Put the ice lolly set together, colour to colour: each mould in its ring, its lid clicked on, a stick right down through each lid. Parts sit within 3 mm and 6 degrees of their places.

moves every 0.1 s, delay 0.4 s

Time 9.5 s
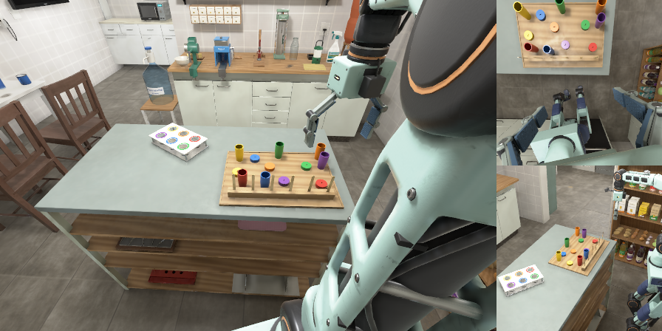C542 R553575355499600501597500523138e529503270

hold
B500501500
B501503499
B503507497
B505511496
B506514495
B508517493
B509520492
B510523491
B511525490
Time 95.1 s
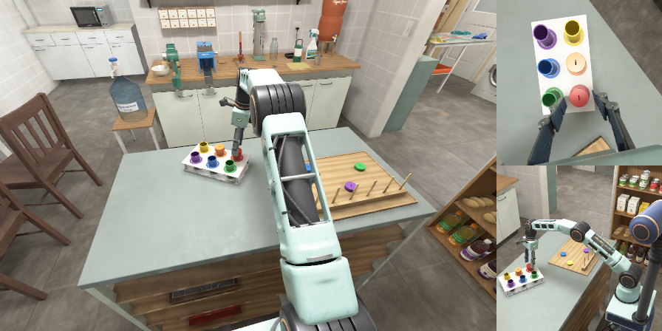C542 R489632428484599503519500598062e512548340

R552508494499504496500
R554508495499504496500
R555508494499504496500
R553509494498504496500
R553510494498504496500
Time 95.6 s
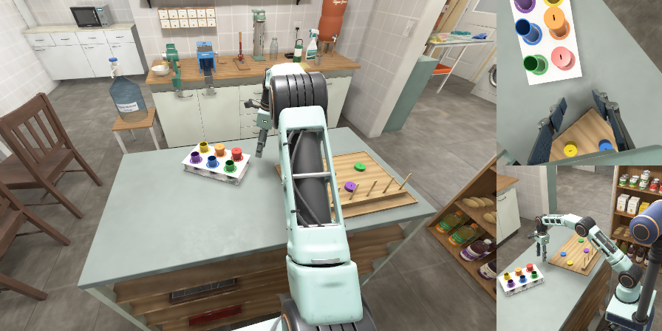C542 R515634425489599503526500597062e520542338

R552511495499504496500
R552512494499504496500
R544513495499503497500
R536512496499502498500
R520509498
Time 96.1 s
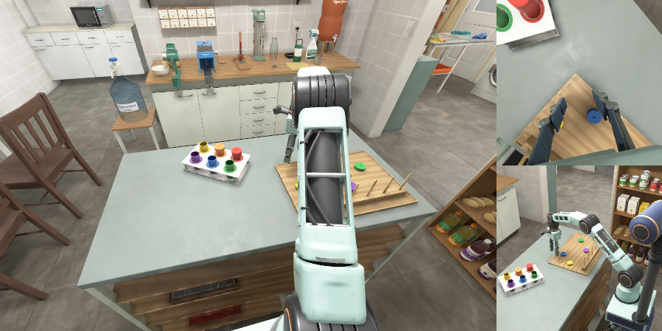C542 R542638422495600501532501595062e530543338

R506507500
R499505501
hold
hold
hold
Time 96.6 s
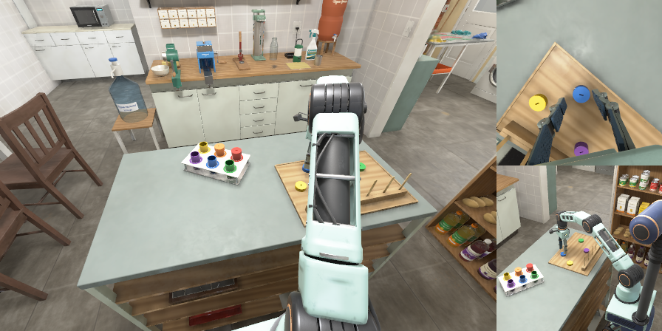C542 R563644420499600499537501593062e539547340

R502509501500505500500
R504518501500509500500
R503521501500507500500
R501516501
R500510500
hold
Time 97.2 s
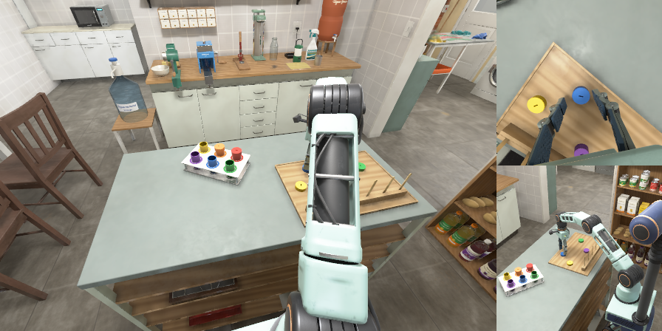C542 R563647420500600500539500592062e539549341

hold
R499500500500500500466
hold
R500500500
hold
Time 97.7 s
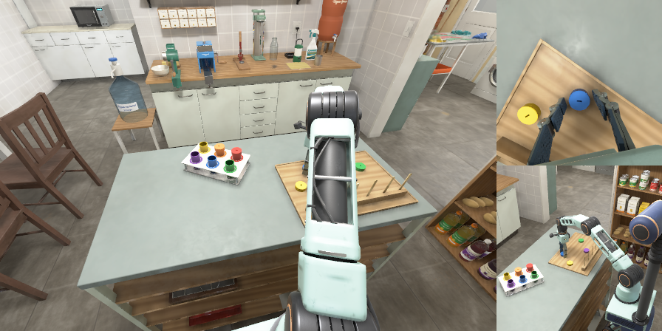C542 R564654420500600500545501589062e539552343

hold
hold
hold
hold
R496490500501502500500
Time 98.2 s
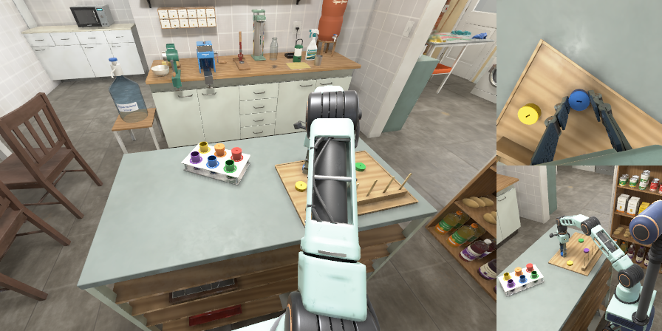C542 R564654420500600500545501589044e539552343

R489479500501505500500
R474474499500508499500
R460478498499511499500
R450480499499514500500
R449481498499515500500e468488493
R449483498500516500500
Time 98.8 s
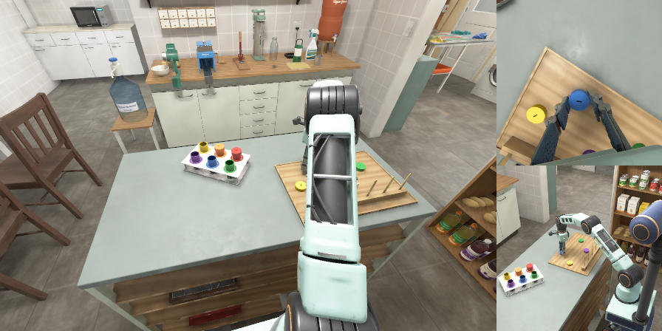C542 R561648421500600501550499587043e538549341

R447485498500516500500
R447486498500516500500
R446486499500517500500
R448486499500517500500
R447487499500517501500
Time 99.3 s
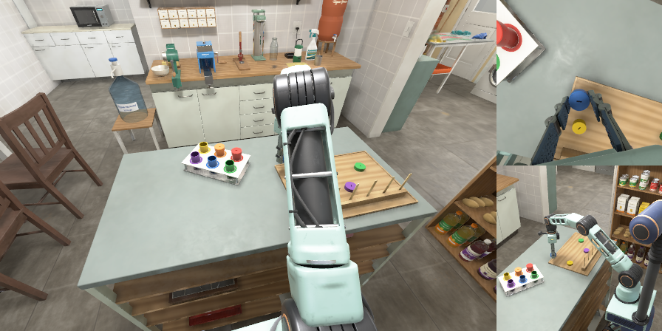C542 R533638419500600500572500570043e522541337

R447489499500517500500
R446489498500517500500
R446490498500517500500
R445490498500517501500
R446492499500515500500
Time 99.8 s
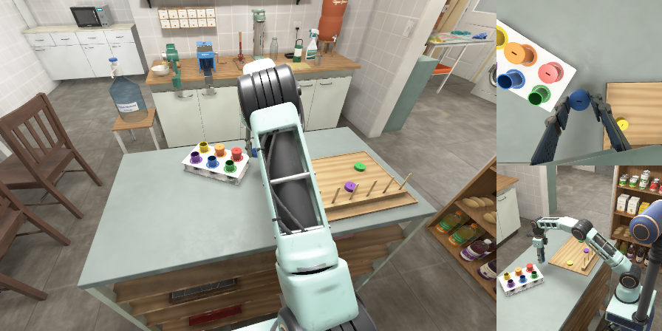C542 R504630419500600500590500544043e508539333

R447494499501514500500
R454499499501511500500
R465503499500508501500
R481507500500505501500
R494509501
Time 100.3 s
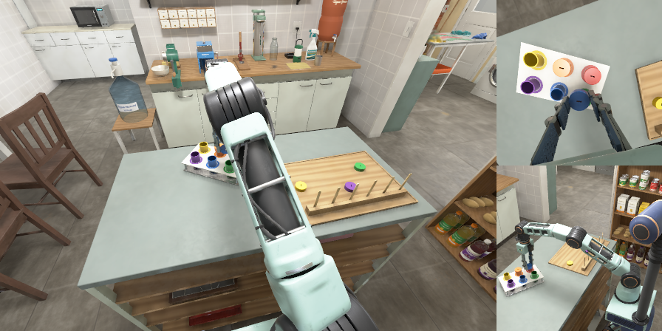C542 R477625418500600499599500517043e494545332

R500507500
R500505500
R500502500
hold
hold
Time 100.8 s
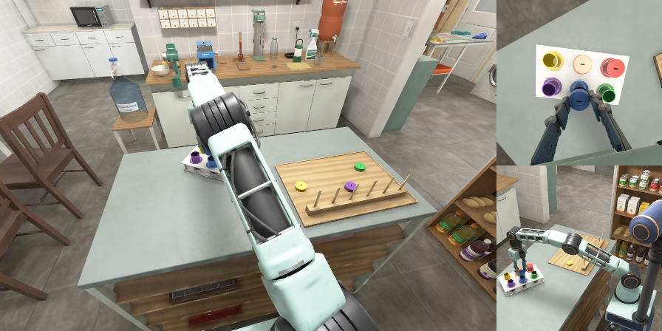C542 R461628417500600500600500504043e488552334

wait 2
R501507500
R501513501
R501514501
R500511500
R500508500
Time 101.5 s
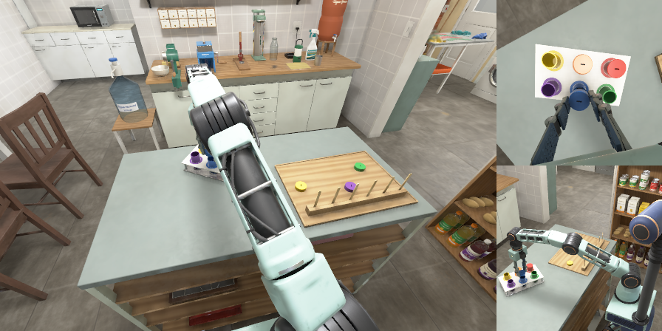C542 R462629417500600500600500504043e488551333

R500506500
R500506500
R500507500e496503499
R500507500
R499506500
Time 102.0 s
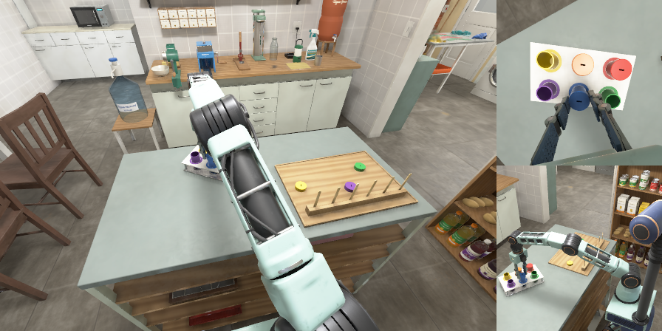C542 R462635418500600500600500504043e487553334

R501505500
hold
hold
R501502500
R501501500500500500518
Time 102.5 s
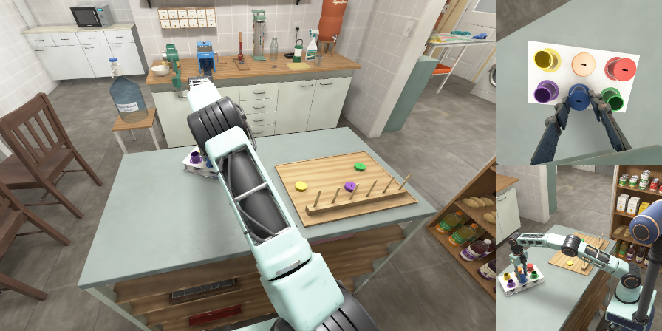C542 R462637418500600500600500504043e486554334

hold
R500499500
hold
R500498500
R502491500
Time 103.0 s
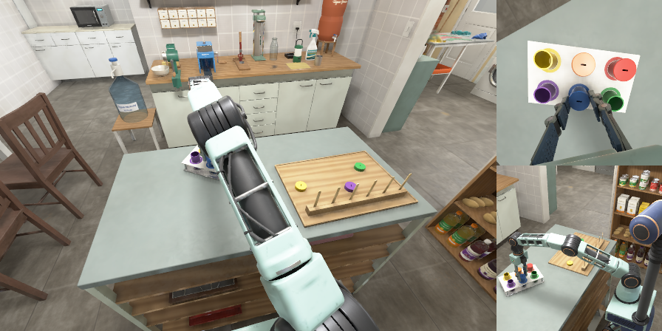C542 R462638417499600500600501504046e486553334

R506483499
R521485496501502500500
R537493494502503500500
R549497491502503500500
R553499490502503500500
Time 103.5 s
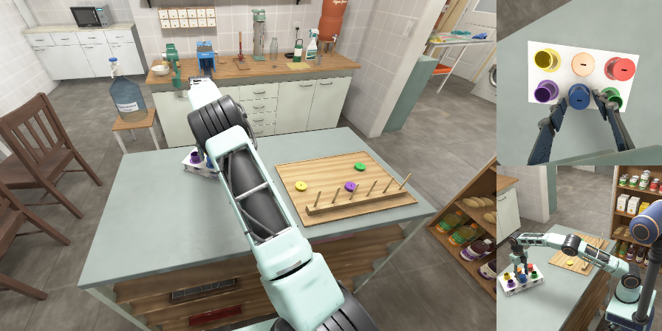C542 R462637417500600500600500504062e487553333

R553500490502503500500
R554501491502503499500
R554502491502504499500
R554502490502504500500
R555502490503504500500e517486492
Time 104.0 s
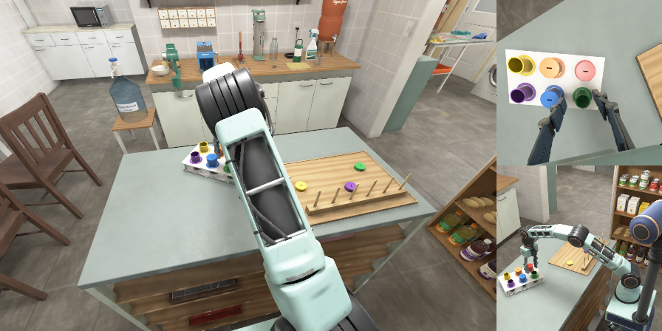C542 R482632414499600504600501499062e494538327

R554503490503504499500
R554503490503504499500
R554503491502504499500
R555503491502504499500
R554504491503504499500
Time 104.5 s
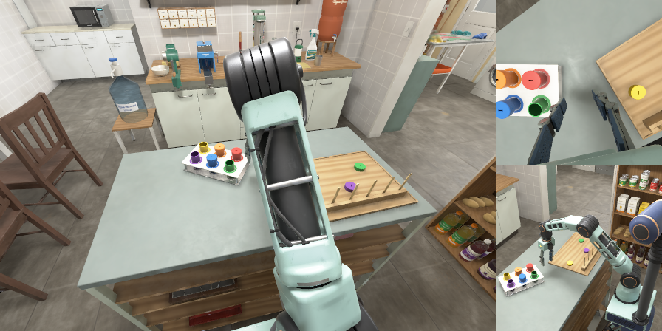C542 R512633409500600509600501492062e505528322

R554504490503504499500
R555505490503504499500
R555505491503504499500
R555505490503504499500
R554506490502504499500
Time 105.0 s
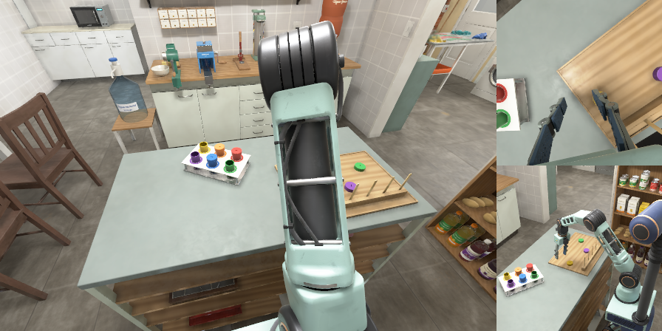C542 R543635404502599514599500484062e517524320

R554507491502504499500
R554507491503504499500
R553509490503503499500
R545510492502502499500e522510506
R536512494501502499500e517510507
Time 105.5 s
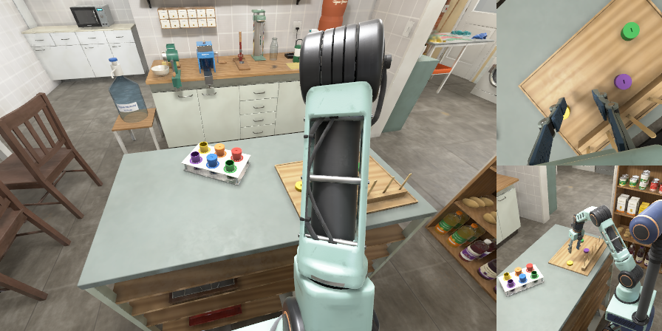C542 R573638398504598519597500477062e530523321

R519510497e510507505
R506507499
R500504500
R499502500
hold
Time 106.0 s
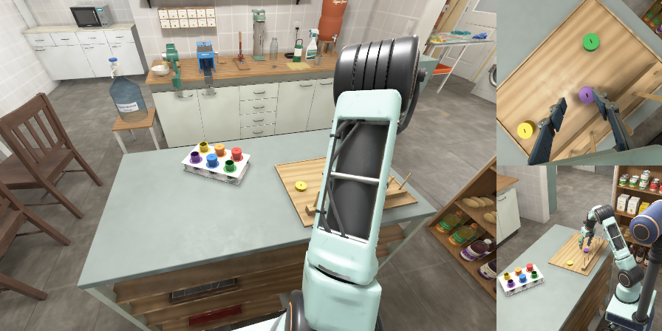C542 R599643394506597523596500472062e543528323

hold
hold
R503510500
R505519500
R504520500
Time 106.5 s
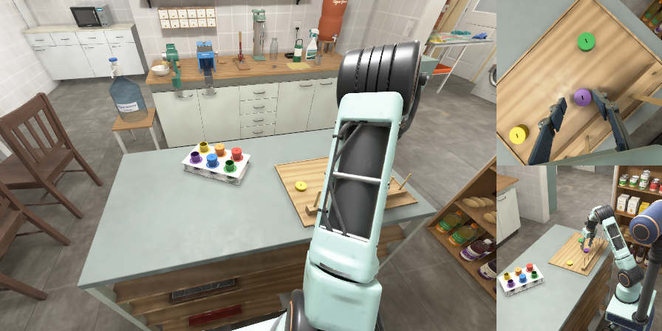C542 R600645393507597523596500472062e544529324

R501514501
R500508500
hold
hold
R499499500501500500467
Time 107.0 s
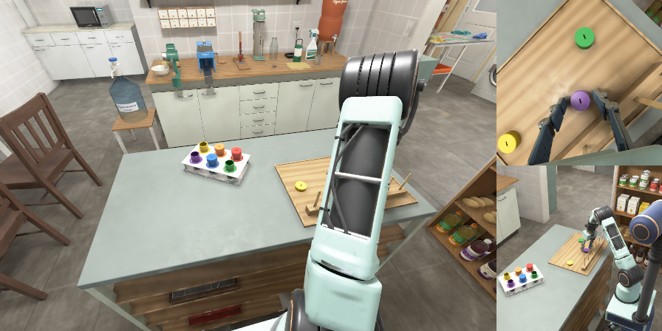C542 R602651393507597523596500472062e546532326

hold
hold
hold
hold
hold
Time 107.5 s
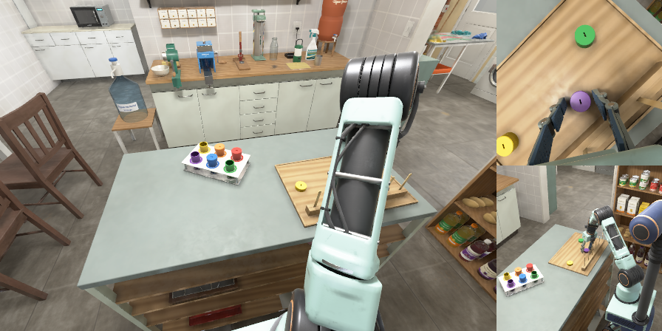C542 R602653393507597523596500472061e547533327

hold
hold
R496493501499499500500
R490485502499497500500
R475482505500494500500
R461485507500491500500
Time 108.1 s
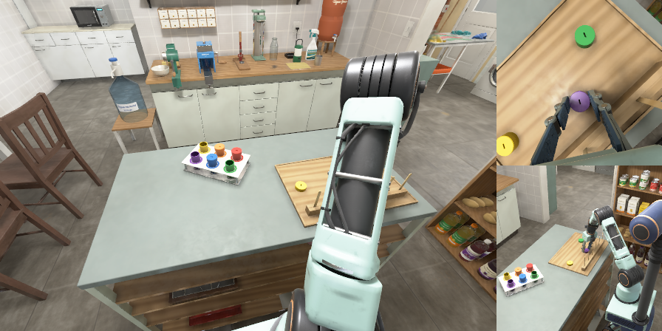C542 R602653394507597524596500472044e547532327

R452487509500489500500
R448488510500487501500
R449489510500487501500
R448489511499486500500
R448489511499486500500
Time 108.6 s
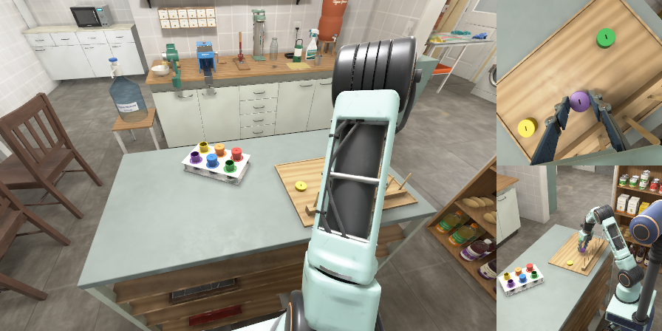C542 R588646396505597524598499482044e541528323

R448490510500486501500
R448491510500485501500
R447490510500485500500e482497497
R448490510500485500500e482499498
R447491511500484501500
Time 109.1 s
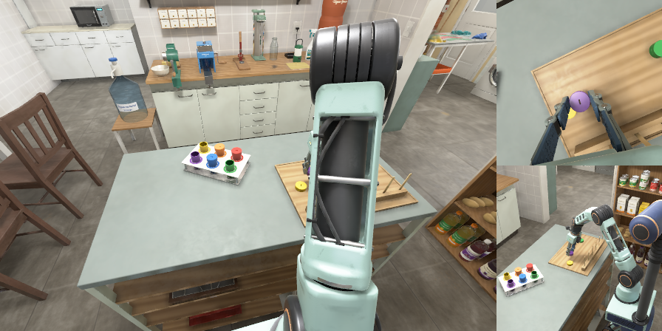C542 R560639402499597524600500508044e531522319

R448492511500485501500
R448491511500485501500
R447491510500484500500
R447491510501484500500
R448493510501485501500
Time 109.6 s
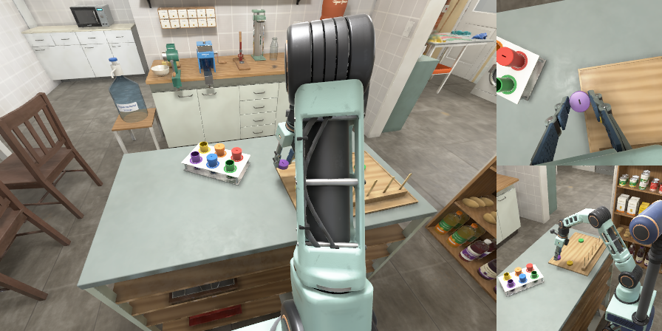C542 R531634407491597522593500536044e522521318

R447492510500485501500
R447492511500485500500
R446493511500485500500
R448493511501486501500
R448493511501486501500
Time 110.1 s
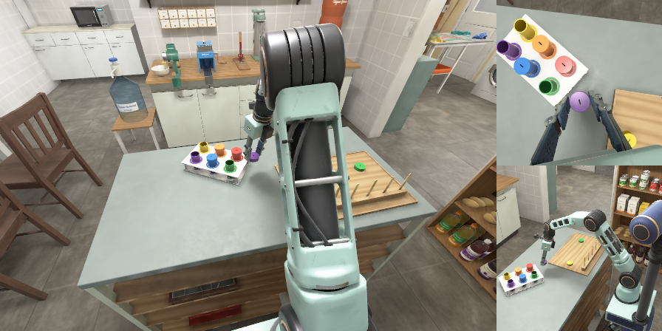C542 R502630413485597519579500562044e515523320

R446494510500486501500
R446495511500487500500
R446496511501488500500
R448496510501488501500
R456500509500490501500
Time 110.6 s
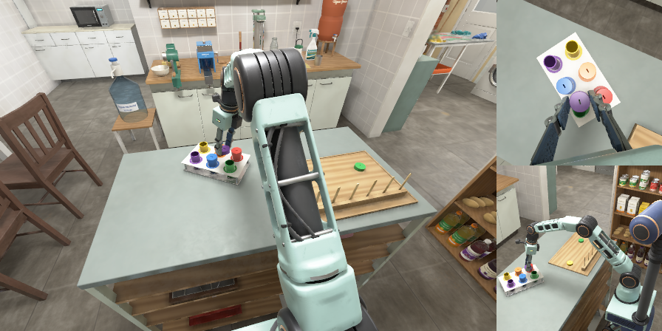C542 R475626418481597515561500579044e506531326

R466504507500493501500
R482507504
R494508502501499501500
R500506501
R501504500
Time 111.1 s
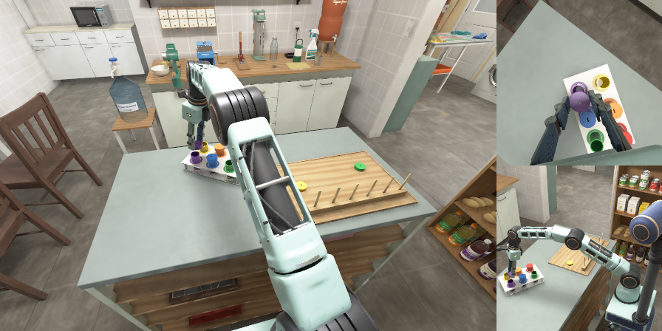C542 R446624423478597509540501592044e495548335

R500502500
hold
R500501500
hold
hold
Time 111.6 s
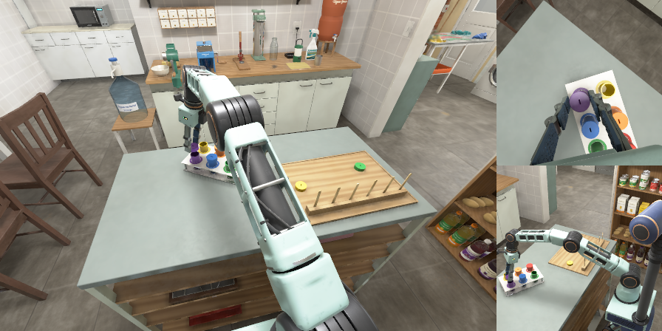C542 R443628424477597509538500592044e493553337

hold
R501506500
R502512500
R501513501
R500510500
R500508500
